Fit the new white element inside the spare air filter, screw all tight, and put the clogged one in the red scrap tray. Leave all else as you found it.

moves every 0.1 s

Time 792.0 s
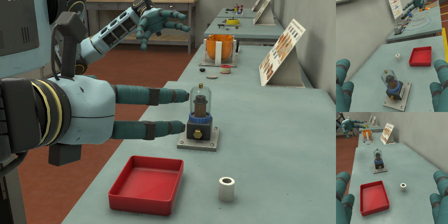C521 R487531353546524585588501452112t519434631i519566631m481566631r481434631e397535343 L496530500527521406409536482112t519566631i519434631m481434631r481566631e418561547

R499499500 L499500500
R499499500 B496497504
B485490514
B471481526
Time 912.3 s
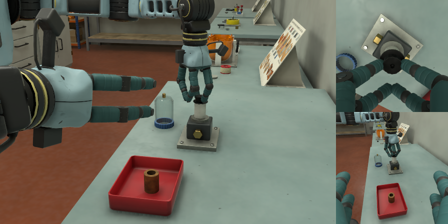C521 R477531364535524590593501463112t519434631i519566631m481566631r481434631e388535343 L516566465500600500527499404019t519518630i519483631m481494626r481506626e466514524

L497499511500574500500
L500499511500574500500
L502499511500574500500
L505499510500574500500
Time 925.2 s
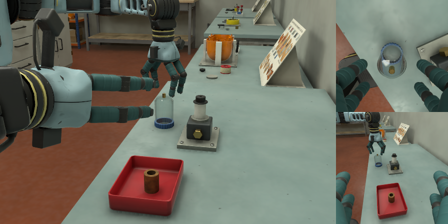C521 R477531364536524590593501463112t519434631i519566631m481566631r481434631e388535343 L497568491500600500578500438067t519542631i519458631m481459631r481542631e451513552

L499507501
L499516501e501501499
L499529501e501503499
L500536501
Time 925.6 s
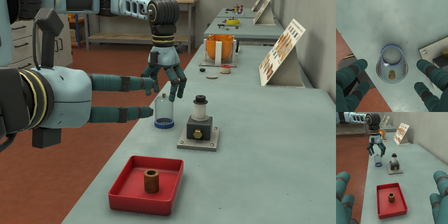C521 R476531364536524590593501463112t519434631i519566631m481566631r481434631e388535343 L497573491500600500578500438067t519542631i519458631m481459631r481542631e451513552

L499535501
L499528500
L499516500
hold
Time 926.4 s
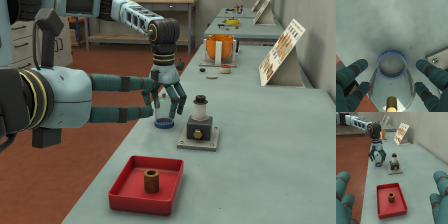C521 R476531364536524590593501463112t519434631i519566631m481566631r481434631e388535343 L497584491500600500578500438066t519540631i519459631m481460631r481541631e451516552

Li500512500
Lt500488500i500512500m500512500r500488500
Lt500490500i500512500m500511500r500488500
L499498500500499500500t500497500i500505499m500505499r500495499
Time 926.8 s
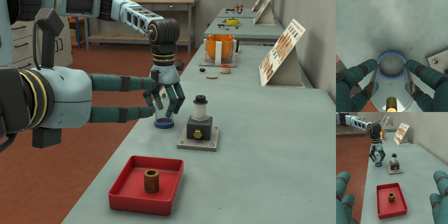C521 R477531364536524590593501463112t519434631i519566631m481566631r481434631e388535343 L497584491500600500579500438038t518526631i519472632m481472631r481527631e451516551

L500493499500496500500t500495499i500510498m500510498r500490498
L501485498500490500500t500491497i500516495m500517495r500484495
L504473494500476500500t500490497i500517495m500518495r500483495
L508462490500461500500m500517495
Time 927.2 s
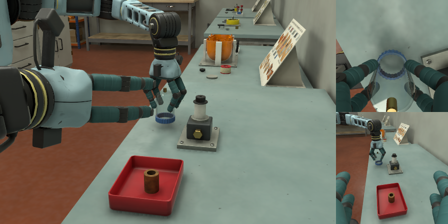C521 R477531364536524590593501463112t519434631i519566631m481566631r481434631e388535343 L498578490500600500588500453036t519525630i519473631m481474631r481527631e451515551

L513456485500447500500
L518454480500439500500
L521455477500435500500
L522456475500433500500
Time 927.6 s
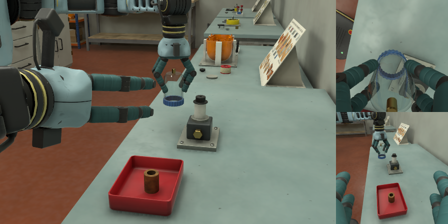C521 R477531364536524590593501463112t519434631i519566631m481566631r481434631e388535343 L505562483500600500597500523036t519525630i519474631m481474631r481527631e456512545

L524458473500433500500e522487464
L526461471500433500500e520486460
L527469469500433500500e519486457
L527479469501433499500
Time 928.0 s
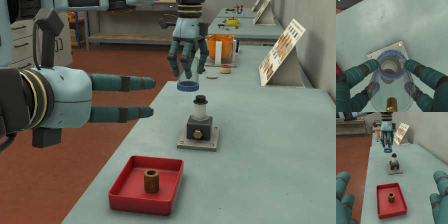C521 R477531364536524590593501463112t519434631i519566631m481566631r481434631e388535343 L514550473499600500550501587035t519525630i519474631m481474631r481527631e464508532

L523495474501435499500
L517509480500439499500
L510523489500452499500
L504530495500466499500
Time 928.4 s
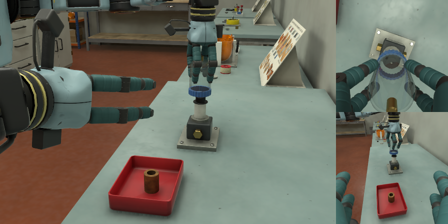C521 R477531364536524590593501463112t519434631i519566631m481566631r481434631e388535343 L520553466499600500484500599035t519525630i519474631m481474631r481527631e467508521

L501535499500481499500
L499534501
L499528501
L498519501
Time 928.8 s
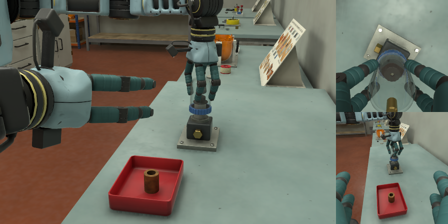C521 R477531364536524590593501463112t519434631i519566631m481566631r481434631e388535343 L520564466499600500473500596035t519525630i519474631m481474631r481527631e467512521

L499511501
hold
hold
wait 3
L498500501
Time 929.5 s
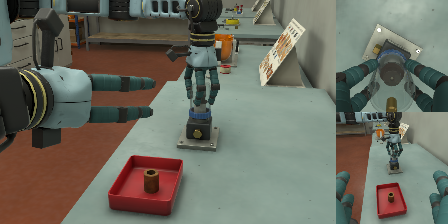C521 R477531364536524590593501463112t519434631i519566631m481566631r481434631e388535343 L521566466500600500473500596035t519525630i519474631m481474631r481527631e467513521

L498501501499500499500
L498503501
L499504500
L499504501500500500500
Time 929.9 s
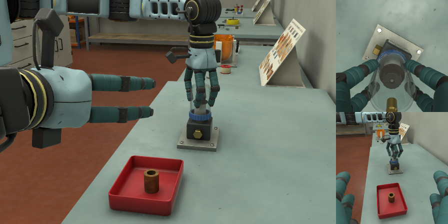C521 R476531364536524590593501463112t519434631i519566631m481566631r481434631e388535343 L520568466500600499473501596035t519525630i519474631m481474631r481527631e467514522

hold
hold
L499501500500524500500
L499501500500547500500
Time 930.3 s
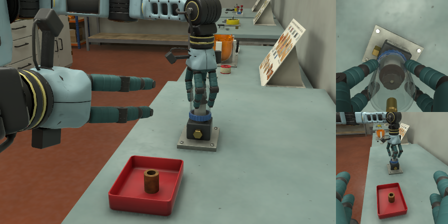C521 R476531364536524590593501463112t519434631i519566631m481566631r481434631e388535343 L520568466500600500486500599035t519525630i519474631m481474631r481527631e467514522

L499501500500565500500
L499501500500570500500
L499501500500572500500
L499501500500572499500
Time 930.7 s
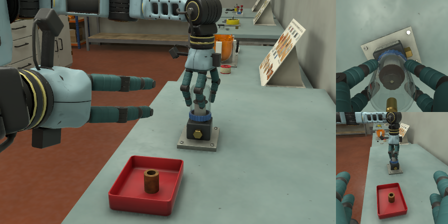C521 R476531364536524590593501463112t519434631i519566631m481566631r481434631e388535343 L520568466500600499563501577035t519525630i519474631m481474631r481527631e467514522

L499501500500571499500
L498501500500571499500
L498501500501571500500i501515496m501516495r501483495
L498501500501572500500
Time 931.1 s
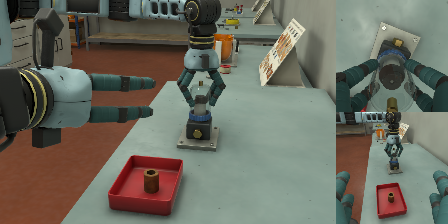C521 R477531364536524590593501463112t519434631i519566631m481566631r481434631e388535343 L520568466500600500600500503035t519525630i519474631m481474630r481527631e467514522

L499501500501572500500
L498501500500572500500
L498501500500571500500
L498501500500571500500
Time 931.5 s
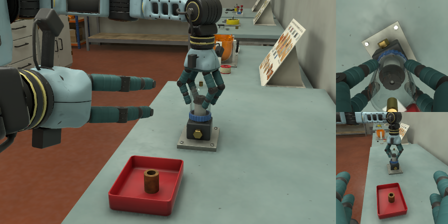C521 R477531364536524590593501463112t519434631i519566631m481566631r481434631e388535343 L520568466500600500568500427035t519525630i519474631m481474630r481527631e467513522

L498501500500571500500
L498500500500572500500
L498500500500572500500
L498501500500572500500
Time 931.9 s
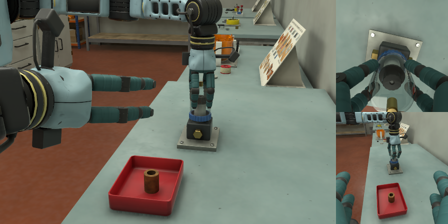C521 R477531364536524590593501463112t519434631i519566631m481566631r481434631e388535343 L520568466500600500489500401035t519525630i519474631m481474630r481527631e467513521

L498501500500571500500i501514496m501515496r501483495
L498500500500571500500i501514496m501516496r501483495
L498500500500571500500i501515496m501516496r501483495e500496499
L498500501500571500500i501515496m501516495r501484495
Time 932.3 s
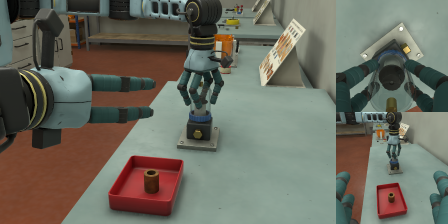C521 R477531364536524590593501463112t519434631i519566631m481566631r481434631e388535343 L520568466500600500418500443035t519525630i519474631m481474631r481526631e467513521

L498500501500571500500i501515496m501516495r501484495
L498500501500570500500i501515496m501516495r501484495
L499500501500570500500i501515496m501516495r501484495
L499500501500567500500i501515496m501516495r501484495
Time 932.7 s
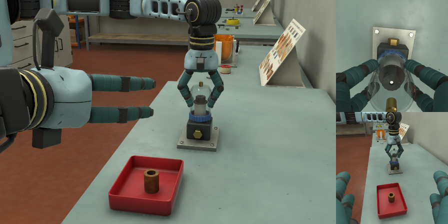C521 R477531364536524590593501463112t519434631i519566631m481566631r481434631e388535343 L520568466500600500403500523035t519525630i519474631m481474630r481526630e467512522

L499500501500547500500i501515496m501516495r501484495
L499500501500525500500i502515496m501516495r501484495
Li502515496m502516495r502484495
Li502515496m502516495r502484495
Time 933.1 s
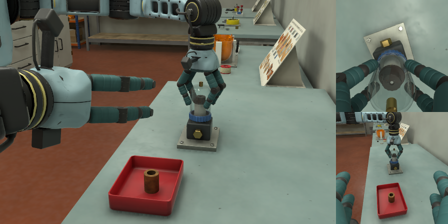C521 R476531364536524590593501463112t519434631i519566631m481566631r481434631e388535343 L520568466500600500415500553035t519525630i519474631m481474630r481526630e467512522

Li502515496m502516495r502484495
Lt499494499i501511497m501512497r501488497
L499500501500499500500t500498499i500504499m500504499r500496499
Lt500501500i500499500m500499500r500501500
L499500501500499500500t500503500i500497500m500497500r500503500
L499500501500495500500t500505500i500495500m500495500r500505500
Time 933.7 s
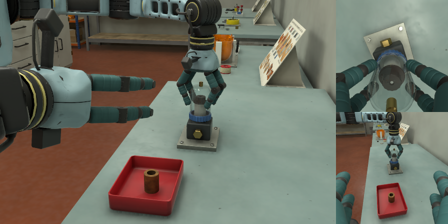C521 R476531364536524590593501463112t519434631i519566631m481566631r481434631e388535343 L520568466500600500415500552039t519527630i519472631m481472630r481528630e467512522

L499500500500476500500t500509500i500492500m500492500r500508500
L499500500500454500500t500508501r500506501
L498499500499438500500t500505501i500496501
L498499501499432500500t500501501m500498501
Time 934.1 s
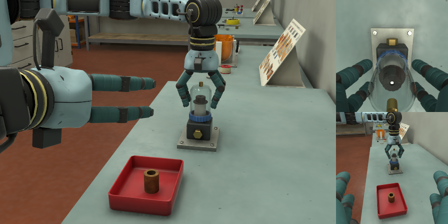C521 R477531364536524590593501463112t519434631i519566631m481566631r481434631e388535343 L520569466500600500401500511054t519535631i519465631m481465630r481535631e467512522

L498499501500430500500
L499500501500429500500
L499500500500429500500
L499500500500429500500
